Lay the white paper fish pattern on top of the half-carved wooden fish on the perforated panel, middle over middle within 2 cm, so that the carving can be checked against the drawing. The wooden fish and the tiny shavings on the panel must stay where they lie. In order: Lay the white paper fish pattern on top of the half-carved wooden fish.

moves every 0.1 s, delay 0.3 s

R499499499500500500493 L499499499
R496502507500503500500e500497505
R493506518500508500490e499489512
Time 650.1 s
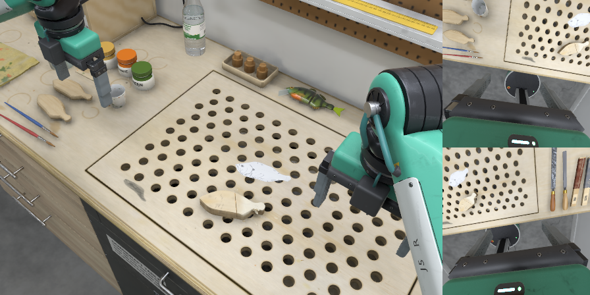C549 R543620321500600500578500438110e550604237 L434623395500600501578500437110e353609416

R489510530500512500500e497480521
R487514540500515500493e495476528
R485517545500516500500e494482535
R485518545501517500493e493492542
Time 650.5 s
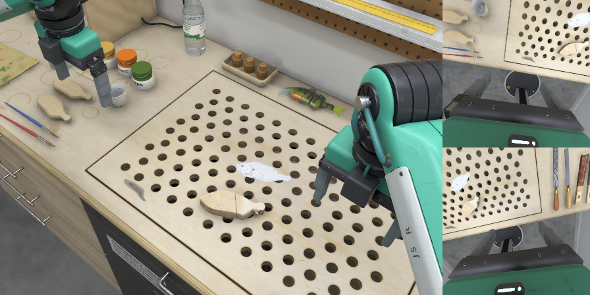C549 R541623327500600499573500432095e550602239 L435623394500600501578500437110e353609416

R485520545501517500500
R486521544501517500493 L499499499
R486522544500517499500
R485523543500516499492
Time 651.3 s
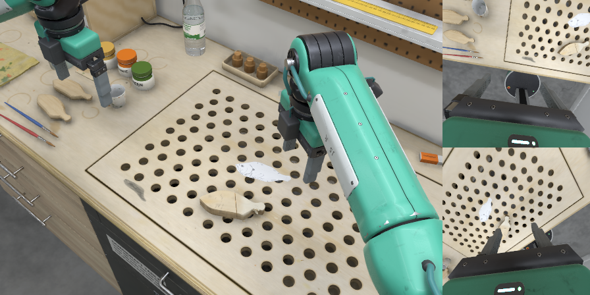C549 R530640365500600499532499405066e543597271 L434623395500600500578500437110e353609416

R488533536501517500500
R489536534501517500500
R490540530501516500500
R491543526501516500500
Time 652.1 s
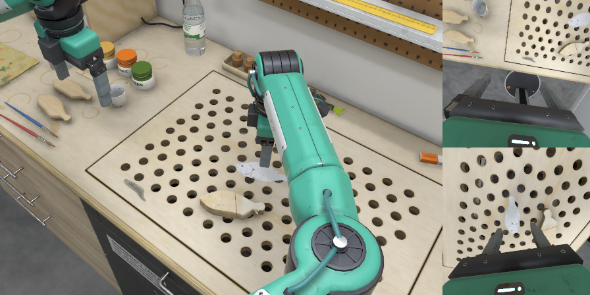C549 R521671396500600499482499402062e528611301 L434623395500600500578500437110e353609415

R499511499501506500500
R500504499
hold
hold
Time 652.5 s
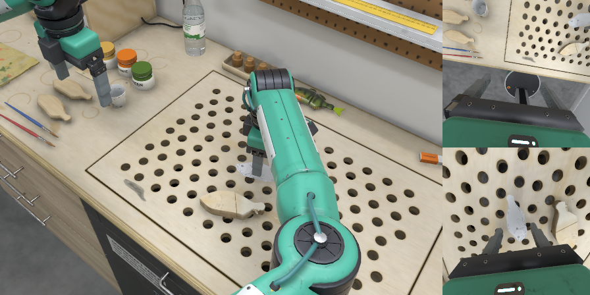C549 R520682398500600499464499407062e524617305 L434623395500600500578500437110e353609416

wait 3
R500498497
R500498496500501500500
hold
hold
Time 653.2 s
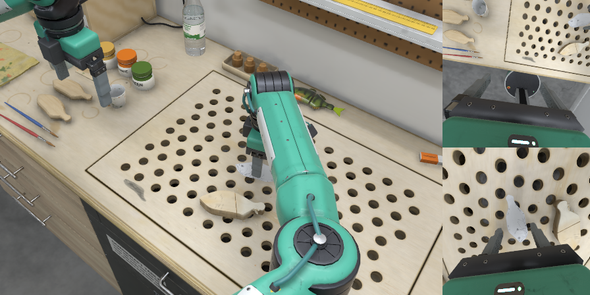C549 R520683398500600500463500407062e524618305 L434623395500600500578500437110e353609415

hold
R499503500
R498511500
R498514500
R499513499
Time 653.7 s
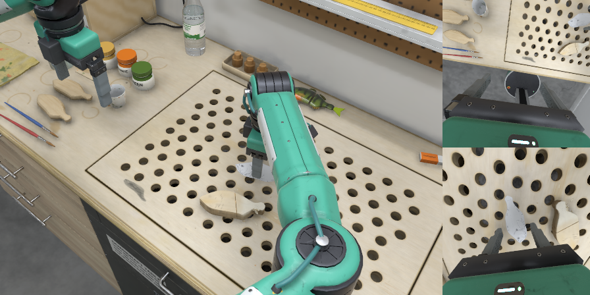C549 R520682398500600500462500407062e524618304 L434623395500600500578500437110e353609415

R500509499
R500507498
R500505498
R500504499500500500484
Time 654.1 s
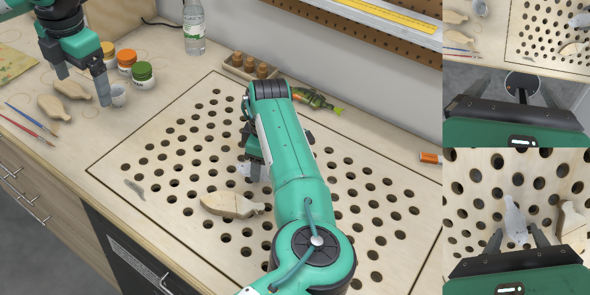C549 R519688398500600500463500407062e523621305 L434623395500600500578500437110e353609416

hold
R500503498500500500500
hold
hold
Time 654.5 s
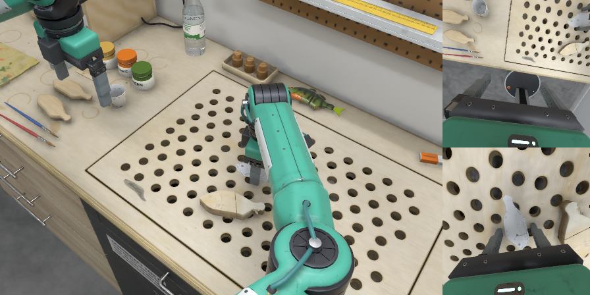C549 R519690398500600500463500407060e523622305 L434623395500600500578500437110e353609415

hold
R499494497
R497485495500499500500
R493474489501498500500
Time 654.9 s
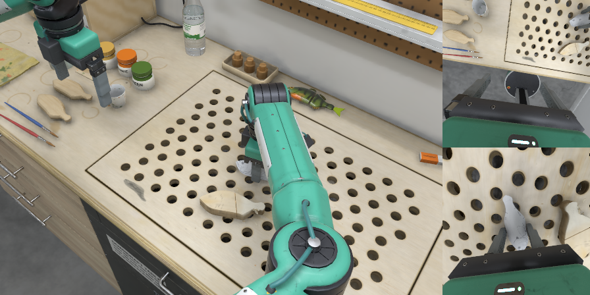C549 R519690398500600500462500407046e523622305 L434623395500600500578500437110e353609416

R487470481500497500500
R481473473500496500500
R477482469500495500500
R477491468500495500500
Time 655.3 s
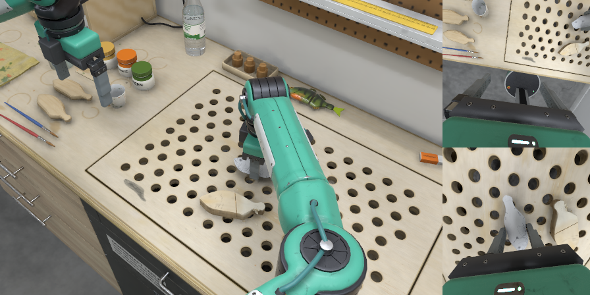C549 R517683395500600500464500407046e526619303 L434624395500600500578500437110e353609415

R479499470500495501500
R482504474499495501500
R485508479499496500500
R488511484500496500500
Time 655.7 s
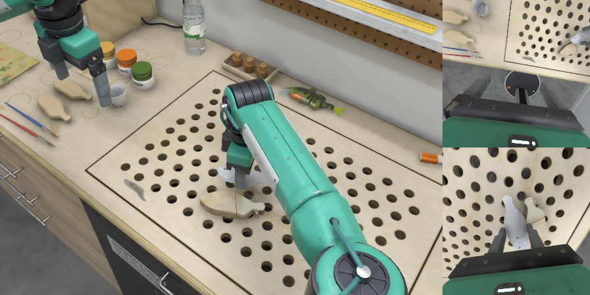C549 R509677384501600500470501405046e533614294 L434623395500600500578500437110e353609416

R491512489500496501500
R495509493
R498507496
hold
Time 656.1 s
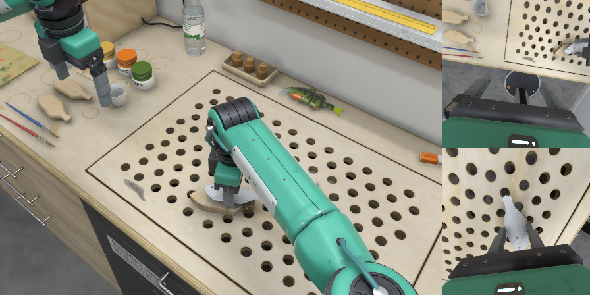C549 R502680375501600500477500403046e536616288 L434623395500600500578500437110e353609415

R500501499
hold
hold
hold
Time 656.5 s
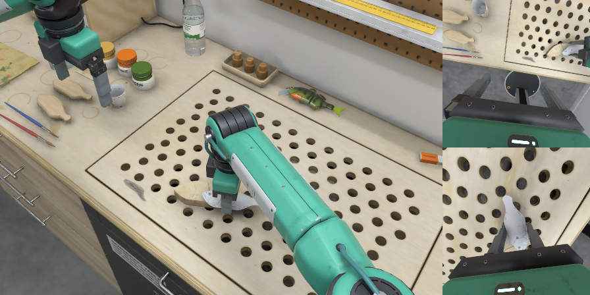C549 R501683374500600500479500402046e537618287 L434623395500600500578500437110e353609416

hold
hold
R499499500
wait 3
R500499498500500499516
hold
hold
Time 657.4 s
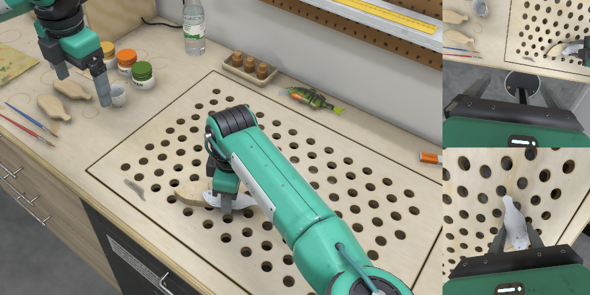C549 R501683374500600500479500402046e537618288 L434623395500600500578500437110e353609415

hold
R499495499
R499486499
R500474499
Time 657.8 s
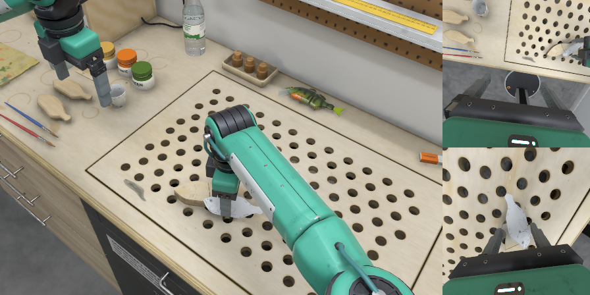C549 R501683374501600500479500402062e537618288 L434623395500600500578500437110e353609416

R500462499
R500457499
R500459499
R500466499
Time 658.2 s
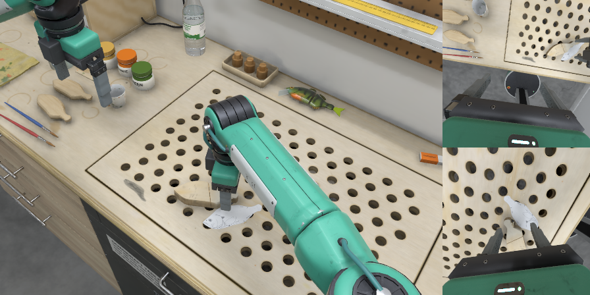C549 R501676374501600500479500402062e537615288 L434623395500600500578500437110e353609415

R500475499
R499485499
R499493499
hold
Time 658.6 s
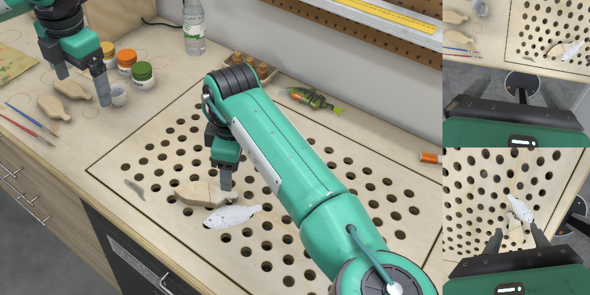C549 R501660374501600500478500402062e537607287 L434623395500600500578500437110e353609416

hold
R498510495500495500460e501504499
R496522491500490500460e503510496
R495534489500487500460e503516496
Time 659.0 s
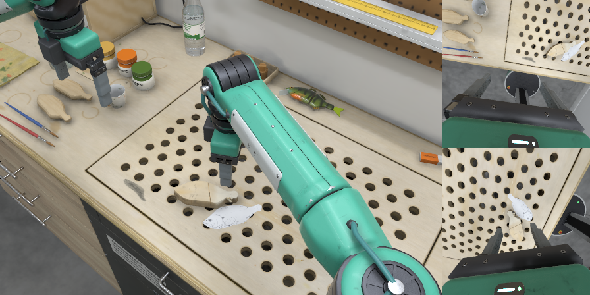C549 R501657374501600500478500402062e537605288 L434623395500600500578500437110e353609415

R495542489500485500465
R496542491500484500500
R497537493500484500500
R498530495500485500500
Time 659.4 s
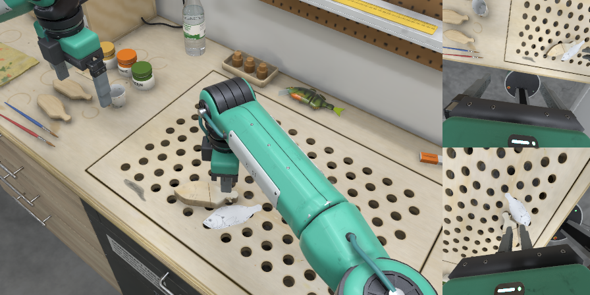C549 R499669371501600500494500400007e538609286 L434624395500600500578500437110e353609416

R498524497500487500500
R499517499500491500500
R499511499500494500500
R500505499
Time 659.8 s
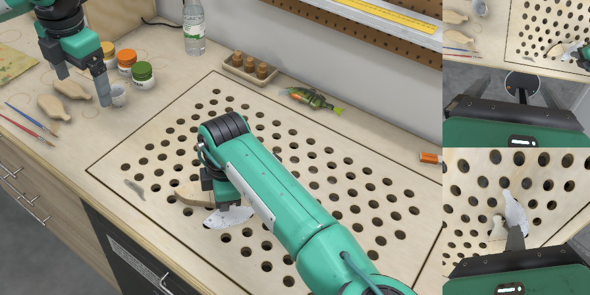C549 R498684368501600500517499401000e538617285 L434623395500600500578500437110e353609416

R500501499
hold
hold
R500500499
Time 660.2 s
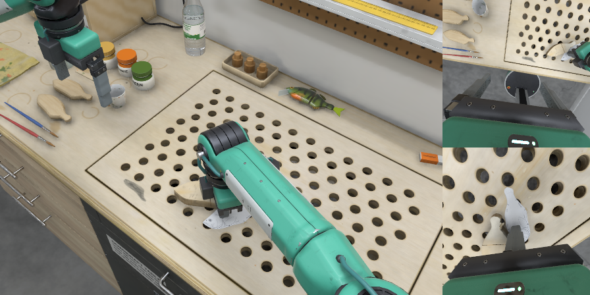C549 R498688368501600499524499403000e538620285 L434623395500600500578500437110e353609416

R500503499
R500504499
hold
R499501499
hold
R499501496500496501500
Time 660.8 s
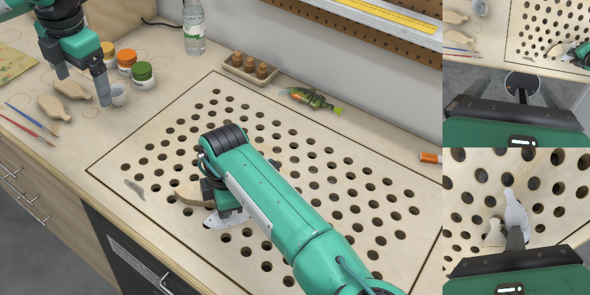C549 R498690368501600500524499403000e538621285 L434623395500600500578500437110e353609415

R496501493500490501500
R494500489500485500500
R494501487500482500500
R494501487500481500500
R493501487500480500500
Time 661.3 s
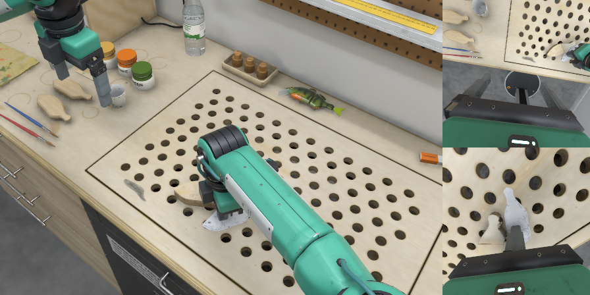C549 R497690367500600500534500406000e538621284 L434623395500600500578500437110e353609415

R493500487500481500500
R495500488500483500500
R496500491500488500500
R498500496500494500500
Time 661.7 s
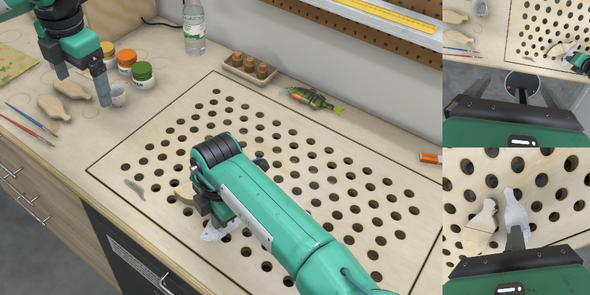C549 R494690362500600500559500419000e540620282 L434623395500600500578500437110e353609416

hold
hold
R499495499
R500489499500500500540
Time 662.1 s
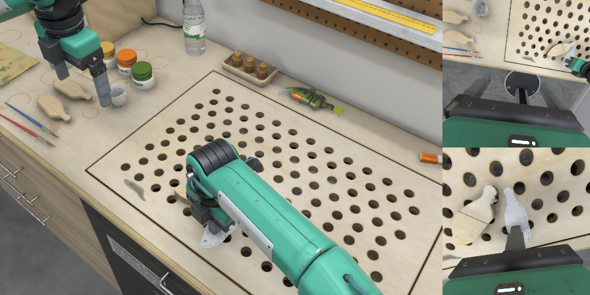C549 R493690359500600500570500429000e541620280 L434623395500600500578500437110e353609416

R502485501500500500540
R504485503500500500540
R506489504500500500531
R506494503
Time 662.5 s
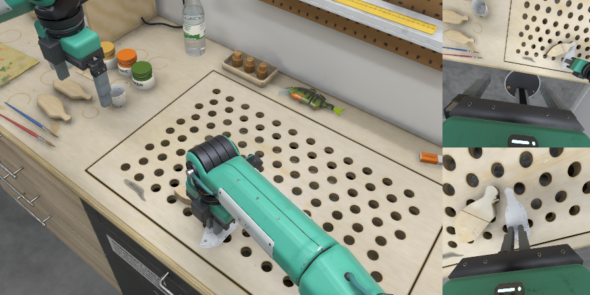C549 R494687359500600500570500429021e541619280 L434623395500600500578500437110e353609415

R503497501
hold
hold
hold
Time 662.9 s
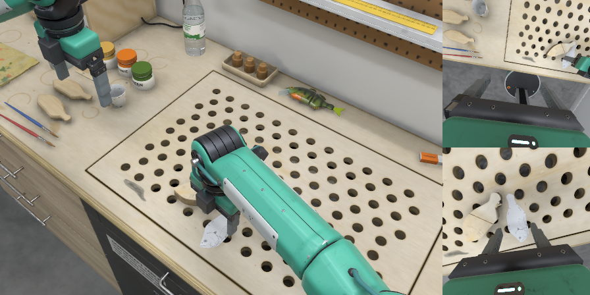C549 R496683361500600500570500429063e541617280 L434623395500600500578500437110e353609416

R500504499
R500511499
R500514499
R500512499
R500509499
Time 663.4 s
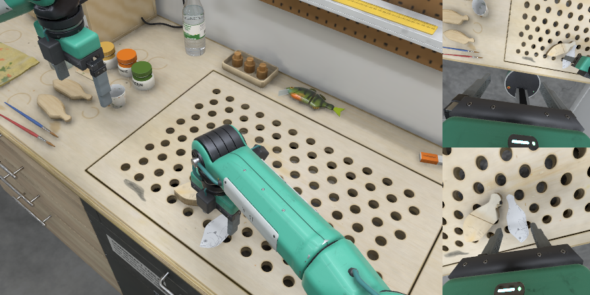C549 R496684361500600500570500429063e541617280 L434623395500600500578500437110e353609415

R500507499
R500505499
R500504499
R500504499500500500484
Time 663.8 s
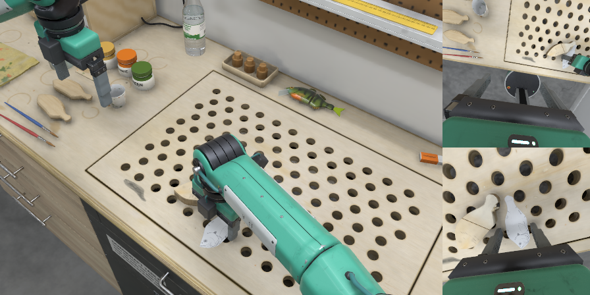C549 R496689361500600500570500429063e540620280 L434623395500600500578500437110e353609415

hold
R500503498
R500503498
hold
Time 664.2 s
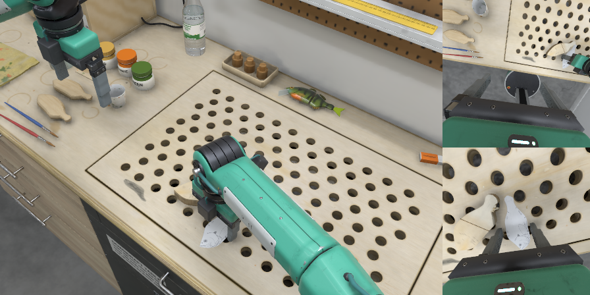C549 R496690361501600500570500429050e540620280 L434623395500600501578500437110e353609416

hold
R500499498
R500494498500501500500
R500487499500504500500
R499481500500507500500
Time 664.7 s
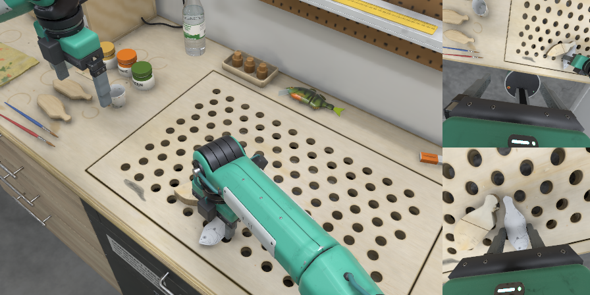C549 R496690361501600500570500429047e540620280 L434623395500600500578500437110e353609415

R497479502500510500500
R496479505500513500500
R494481510500514500500
R492485515500515500500
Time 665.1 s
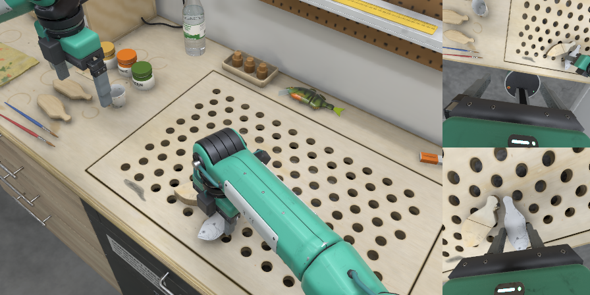C549 R496684361500600500564500423046e541618280 L434623395500600500578500437110e353609415

R491491518500517500500
R490496519500517500500
R490500518500517500500
R490502517500517500500
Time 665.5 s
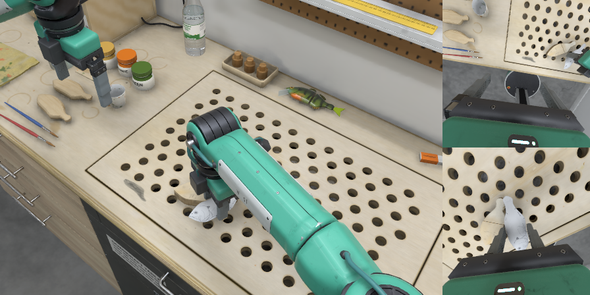C549 R493677367500600500546500411046e539615284 L434623395500600500578500437110e353609415

R492504515501517500500
R493506512501517500500
R495507509501516500500
R496507507500515500500
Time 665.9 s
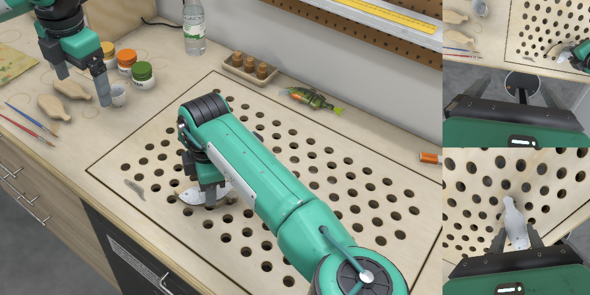C549 R489678375500600499521499402046e534615292 L434623395500600500578500437110e353609415

R497507504500514500500
R498507502501513500500
R500505500501509500500
R500503499500506500500
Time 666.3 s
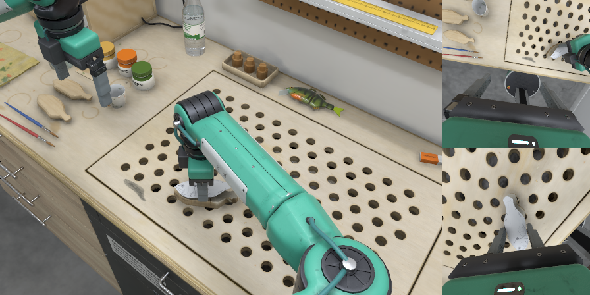C549 R487681379500600499500499400046e531617297 L434623395500600500578500437110e353609415

hold
hold
hold
R500499498500500500516
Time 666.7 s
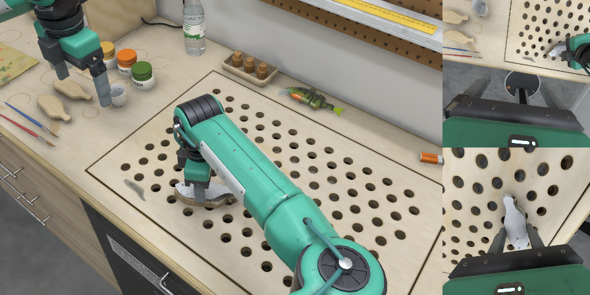C549 R487683380500600500485500401046e530619298 L434623395500600500578500437110e353609416

hold
hold
R500499499
R500494499
R500486499
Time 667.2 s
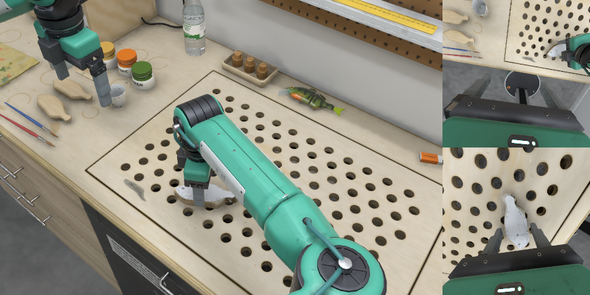C549 R487683380500600499484499401062e530619298 L434623395500600500578500437110e353609416

R500474499
R500462499e500479501
R499457498
R499459498
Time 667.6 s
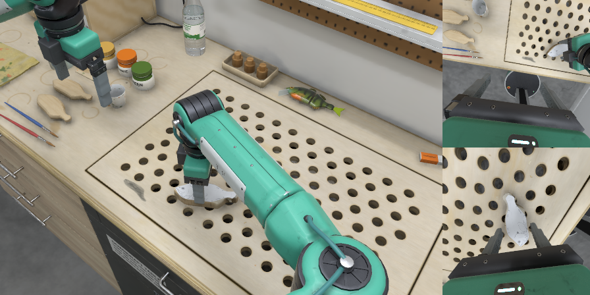C549 R487680380500600499484499401062e530618298 L434623395500600500578500437110e353609415

R500467499
R501475499
R500485499
hold
